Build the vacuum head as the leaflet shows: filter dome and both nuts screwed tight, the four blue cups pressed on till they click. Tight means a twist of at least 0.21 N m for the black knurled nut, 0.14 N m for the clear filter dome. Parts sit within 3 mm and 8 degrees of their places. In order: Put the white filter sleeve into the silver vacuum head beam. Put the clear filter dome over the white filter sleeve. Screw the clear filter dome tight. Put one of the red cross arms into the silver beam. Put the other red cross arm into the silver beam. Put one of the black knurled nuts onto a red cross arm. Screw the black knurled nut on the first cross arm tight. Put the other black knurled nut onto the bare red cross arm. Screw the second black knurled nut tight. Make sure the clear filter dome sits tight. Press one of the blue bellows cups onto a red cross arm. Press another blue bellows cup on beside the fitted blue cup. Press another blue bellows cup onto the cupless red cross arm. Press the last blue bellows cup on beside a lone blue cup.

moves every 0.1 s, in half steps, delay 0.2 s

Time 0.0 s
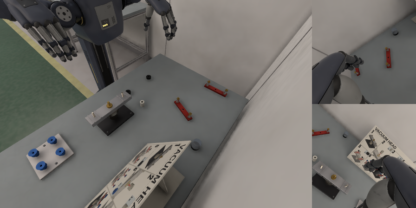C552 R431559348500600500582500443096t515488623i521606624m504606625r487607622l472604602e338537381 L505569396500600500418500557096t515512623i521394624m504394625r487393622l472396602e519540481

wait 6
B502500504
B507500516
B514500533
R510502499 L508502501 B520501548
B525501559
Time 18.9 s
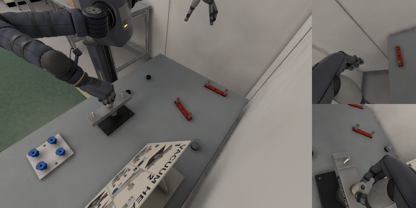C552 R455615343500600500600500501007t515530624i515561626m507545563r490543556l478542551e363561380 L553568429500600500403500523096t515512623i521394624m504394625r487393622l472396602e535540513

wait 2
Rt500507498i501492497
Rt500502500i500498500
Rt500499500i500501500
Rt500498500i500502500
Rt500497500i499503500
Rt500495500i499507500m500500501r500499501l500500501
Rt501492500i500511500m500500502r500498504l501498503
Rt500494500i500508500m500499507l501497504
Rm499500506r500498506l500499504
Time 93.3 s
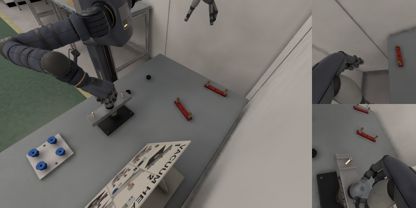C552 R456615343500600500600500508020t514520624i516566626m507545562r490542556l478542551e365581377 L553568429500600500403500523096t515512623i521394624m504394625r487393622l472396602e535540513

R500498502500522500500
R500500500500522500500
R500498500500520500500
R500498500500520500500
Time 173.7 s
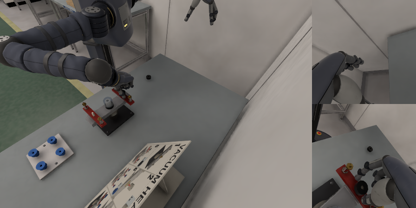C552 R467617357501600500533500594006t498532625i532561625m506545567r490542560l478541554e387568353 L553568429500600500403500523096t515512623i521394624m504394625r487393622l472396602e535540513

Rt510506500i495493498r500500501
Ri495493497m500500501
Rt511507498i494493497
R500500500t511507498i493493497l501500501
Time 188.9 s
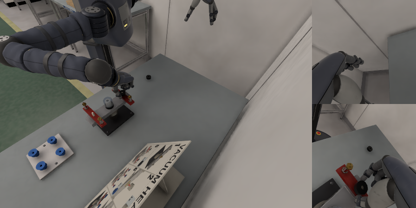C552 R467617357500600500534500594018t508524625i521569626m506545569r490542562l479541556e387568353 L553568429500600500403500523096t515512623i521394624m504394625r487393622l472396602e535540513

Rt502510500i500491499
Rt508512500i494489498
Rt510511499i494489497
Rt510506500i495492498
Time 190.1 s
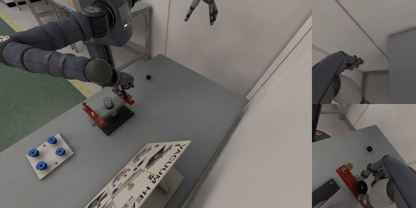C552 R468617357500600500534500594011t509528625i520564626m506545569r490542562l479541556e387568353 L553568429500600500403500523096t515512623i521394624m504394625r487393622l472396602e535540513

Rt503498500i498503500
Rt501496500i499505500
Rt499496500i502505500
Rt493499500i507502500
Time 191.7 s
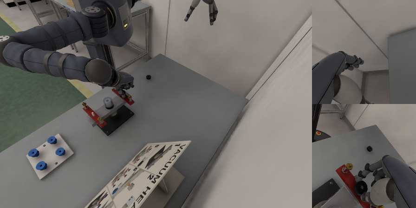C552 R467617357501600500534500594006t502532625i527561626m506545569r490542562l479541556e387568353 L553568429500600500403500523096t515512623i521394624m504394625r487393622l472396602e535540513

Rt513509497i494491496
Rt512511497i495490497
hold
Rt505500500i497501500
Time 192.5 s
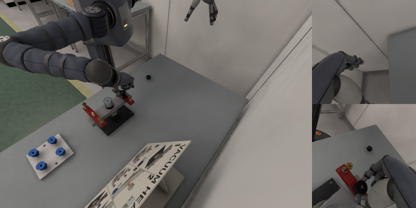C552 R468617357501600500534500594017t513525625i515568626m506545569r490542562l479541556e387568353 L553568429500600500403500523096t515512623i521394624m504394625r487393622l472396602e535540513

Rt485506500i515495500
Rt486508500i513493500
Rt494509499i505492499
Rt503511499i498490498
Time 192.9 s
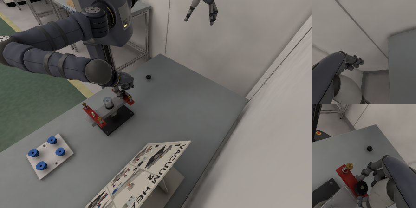C552 R467617357500600500534500594015t502526625i528567626m506545569r490542562l479541556e387568353 L553568429500600500403500523096t515512623i521394624m504394625r487393622l472396602e535540513

Rt509512499i493488497
Rt511507500
hold
Rt511507499i495492497
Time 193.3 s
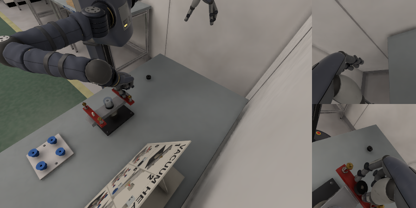C552 R467617357501600500534500594004t500534624i529560625m506545569r490542562l479541556e387568353 L553568429500600500403500523096t515512623i521394624m504394625r487393622l472396602e535540513

Rt511507499i494492497
Rt512507498i493492497
Rt513508498i493492497
Rt513509497i493491496
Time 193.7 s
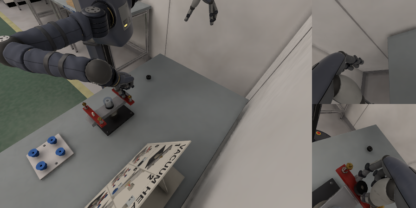C552 R468617357500600500534500594007t502531625i526562626m506545569r490542562l479541556e387568353 L553568429500600500403500523096t515512623i521394624m504394625r487393622l472396602e535540513

Rt513511497i494490496
Ri496489497
Rt505500500i496500500
Rt503498500i498502500
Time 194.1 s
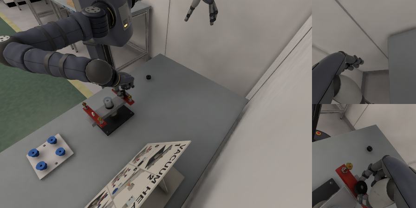C552 R468617357501600500534500594013t511527625i517565626m506545569r490542562l479541556e387568353 L554569429500600500403500523096t515512623i521394624m504394625r487393622l472396602e535540513

Rt502496499i499504499
Rt499497499i502503499
Rt492500500i508500500
Rt486504500i513496500
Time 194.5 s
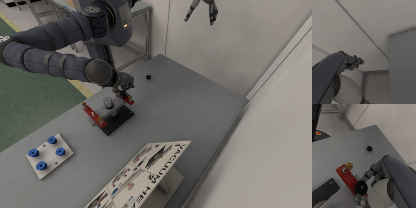C552 R468617357501600500534500594018t514524624i515569625m506545569r490542562l479541556e387568353 L553568429500600500403500523096t515512623i521394624m504394625r487393622l472396602e535540513

Rt485508500i515492500
Rt491509500i509492500
Rt500510500i501491499
Rt508511500i495489498
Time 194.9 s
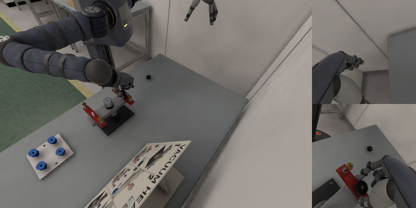C552 R467617357501600500534500594012t499528624i530564626m506545569r490542562l479541556e387568353 L553568429500600500403500523096t515512623i521394624m504394625r487393622l472396602e535540513

Rt510511499i493488497
Rt510507500i494491498
Rt510506499i494492497
Rt511506499i494492497
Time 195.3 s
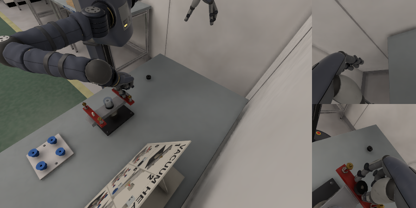C552 R467617357500600500534500594004t500534625i530560626m506545569r490542562l479541556e387568353 L553568429500600500403500523096t515512623i521394624m504394625r487393622l472396602e535540513

Rt511507498i493492496
Rt511508498i493492496
Rt511509497i493491496
Rt511510497i494490497
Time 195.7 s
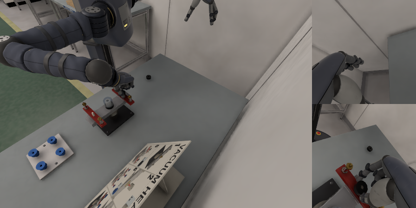C552 R468617357500600500534500594009t505530625i525563626m506545569r490542562l479541556e387568353 L553568429500600500403500523096t515512623i521394624m504394625r487393622l472396602e535540513

Rt510511497i495489497
Ri497489497
Rt503499500i498501500
Rt501496500i499504500
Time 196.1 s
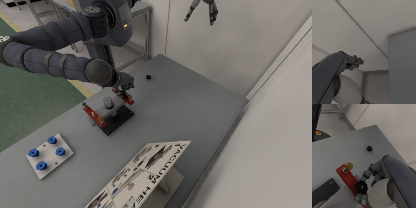C552 R468617357501600500534500594013t513528625i516565626m506545569r490542562l479541556e387568353 L553568429500600500403500523096t515512623i521394624m504394625r487393622l472396602e535540513

Rt500496499i501504499
Rt495498499i506502499
Rt488502500i512498500
Rt484506500i514494500
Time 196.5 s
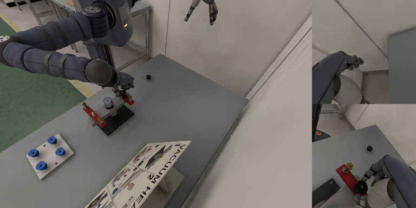C552 R467617357500600500534500594018t514524624i516569625m506545569r490542562l479541556e387568353 L553568429500600500403500523096t515512623i521394624m504394625r487393622l472396602e535540513

Rt488508500i511492500
Rt496509500i504492500
Rt504511500i497490499
Rt509512499i493488497
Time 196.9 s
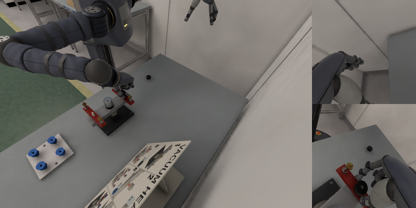C552 R467617357501600500534500594009t498530624i531563625m506545569r490542562l479541556e387568353 L553568429500600500403500523096t515512623i521394624m504394625r487393622l472396602e535540513

Rt510507500i494491498
Rt510506499i495492497
Rt511506499i495493497
Rt511506498i494493496
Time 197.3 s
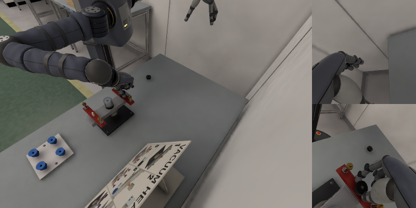C552 R467617357501600500534500594003t501534625i528560626m506545569r490542562l479541556e387568353 L553568429500600500403500523096t515512623i521394624m504394625r487393622l472396602e535540513

Rt511507498i493493496
Rt511508498i493492497
Rt511509497i493491497
Rt511510497i495490497
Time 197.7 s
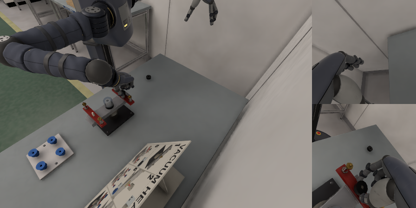C552 R468617357500600500534500594009t506530625i523563625m506545569r490542562l479541556e387568353 L553568429500600500403500523096t515512623i521394624m504394625r487393622l472396602e535540513

Rt510511497i497489497
Rt504500500i497501500
Rt502497500i498504500
Rt501496500i499505500
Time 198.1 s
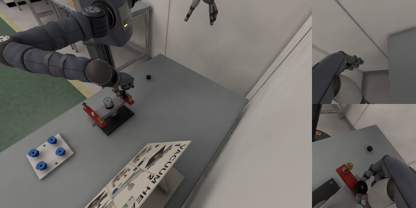C552 R468617357501600500534500594013t513527625i516565626m506545569r490542562l479541556e387568353 L553568429500600500403500523096t515512623i521394624m504394625r487393622l472396602e535540513

Rt497497499i503503499
Rt490500500i509500500
Rt485505500i514495500
Rt486508500i514493500
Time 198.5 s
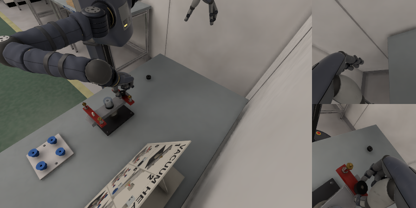C552 R467617357501600500534500594019t513523624i517569625m506545569r490542562l479541556e387568353 L553568429500600500403500523096t515512623i521394624m504394625r487393622l472396602e535540513

Rt493509499i508492499
Rt502510500i500491499
Rt508512499i494488498
Rt509511499i493489497
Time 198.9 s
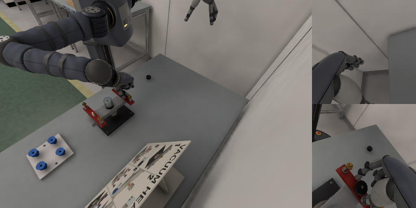C552 R467617357501600500534500594007t498531624i532562625m506545569r490542562l479541556e387568353 L553568429500600500403500523096t515512623i521394624m504394625r487393622l472396602e535540513

Rt509506500i494492498
Rt510506499
Rt511506499i494493497
Rt512507498i494493496
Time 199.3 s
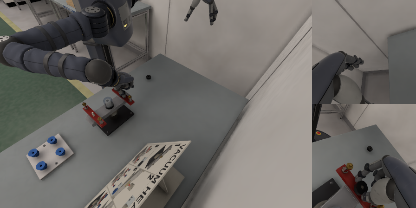C552 R467617357500600500534500594004t501534625i528560626m506545569r490542562l479541556e387568353 L553568429500600500403500523096t515512623i521394624m504394625r487393622l472396602e535540513

Rt512508498i493492496
Rt512509497i493492496
Rt512510497i494491497
Ri496490497
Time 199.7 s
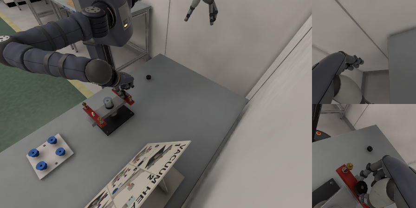C552 R467617357500600500534500594010t506529625i522564626m506545569r490542562l479541556e387568353 L553568429500600500403500523096t515512623i521394624m504394625r487393622l472396602e535540513

Rt509512497i498489497
Rt503499500i498502500
Rt502496500i499505500
Rt499497500i501504500
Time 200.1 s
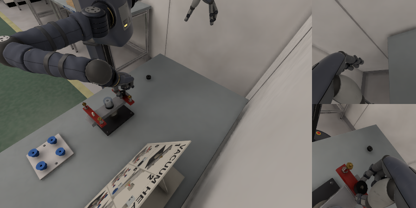C552 R468617357501600500534500594014t514527625i516566626m506545569r490542562l479541556e387568353 L553568429500600500403500523096t515512623i521394624m504394625r487393622l472396602e535540513

Rt493499500i506502500
Rt487503500i513497500
Rt485507500i515493500
Rt489509499i510492499
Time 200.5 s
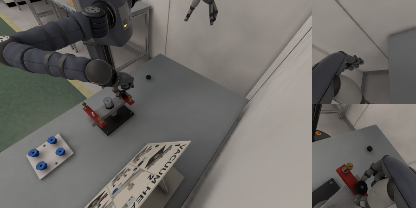C552 R467617357501600500534500594019t510524625i519570626m506545569r490542562l479541556e387568353 L553568429500600500403500523096t515512623i521394624m504394625r487393622l472396602e535540513

Rt498510499i502491499
Rt506511499i496489498
Rt509511499i493488497
Rt510507500i494491498
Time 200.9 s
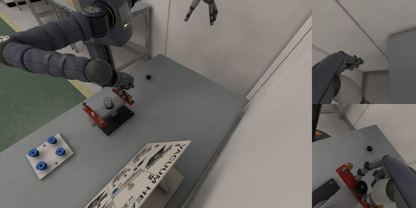C552 R467617357501600500534500594005t498533624i531560625m506545569r490542562l479541556e387568353 L553568429500600500403500523096t515512623i521394624m504394625r487393622l472396602e535540513

Rt510506500
Rt511506499i495492497
R500502500t512507498i494493496
Rt512507498i492493496
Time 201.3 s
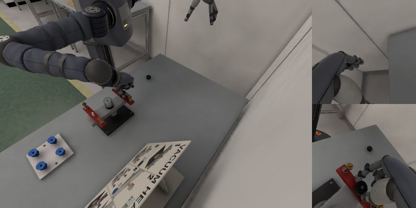C552 R467617357501600500534500594005t501533625i528560626m506545569r490542562l479541556e387568353 L553568429500600500403500523096t515512623i521394624m504394625r487393622l472396602e535540513

Rt513508498i492492497
Rt513510497i493491497
Rt512511497i495490497
Rt510512497
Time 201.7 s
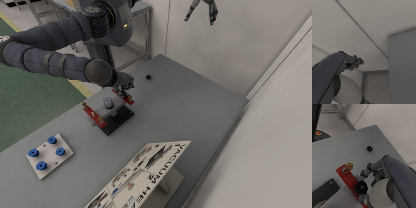C552 R468617357501600500534500594012t507528625i521565626m506545569r490542562l479541556e387568353 L553568429500600500403500523096t515512623i521394624m504394625r487393622l472396602e535540513

Rt504500500i498501500
Rt502497500i499504500
Rt501496500i500504500
Rt497498500i504502500
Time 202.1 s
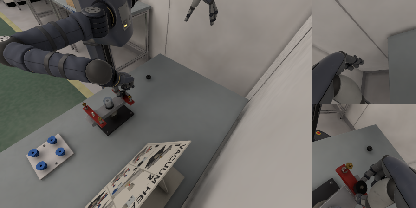C552 R468617357501600500534500594015t513526625i515567626m506545569r490542562l479541556e387568353 L553568429500600500403500523096t515512623i521394624m504394625r487393622l472396602e535540513

Rt490501500i511499500
Rt485506500i514494500
Rt486508500i513492500
Rt494509499i505492499
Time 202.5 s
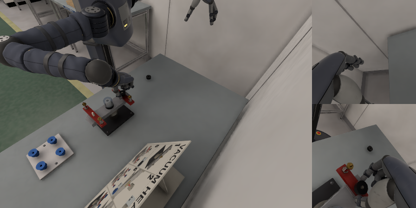C552 R467617357500600500534500594018t507524625i523569626m506545569r490542562l479541556e387568353 L553568429500600500403500523096t515512623i521394624m504394625r487393622l472396602e535540513

Rt503511499i498490498
Rt509512499i493489497
Rt511507500
hold
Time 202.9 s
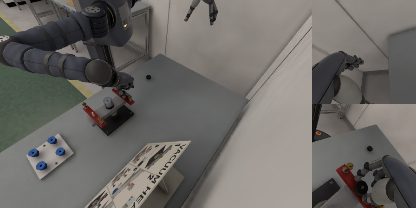C552 R467617357500600500534500594004t499534624i530560625m506545569r490542562l479541556e387568353 L553568429500600500403500523096t515512623i521394624m504394625r487393622l472396602e535540513

Rt511506499i495491497
Rt511507499i494492497
Rt511508498i493492497
Rt512508497i493491496
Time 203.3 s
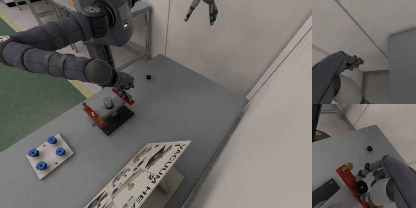C552 R468617357500600500534500594007t502532625i528561626m506545569r490542562l479541556e387568353 L553568429500600500403500523096t515512623i521394624m504394625r487393622l472396602e535540513

Rt511509497i493491496
Rt511510497i494490496
Rt509511497
Rt504500500i497500500
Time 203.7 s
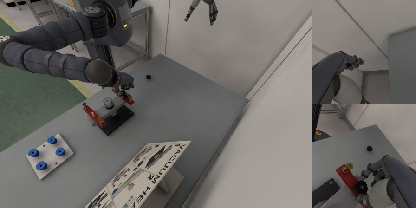C552 R468617357501600500534500594012t510528625i520565626m506545569r490542562l479541556e387568353 L553568429500600500403500523096t515512623i521394624m504394625r487393622l472396602e535540513

Rt502497500i498503500
Rt501496500i499504500
Rt499497500i502503500
Rt492500500i508500500
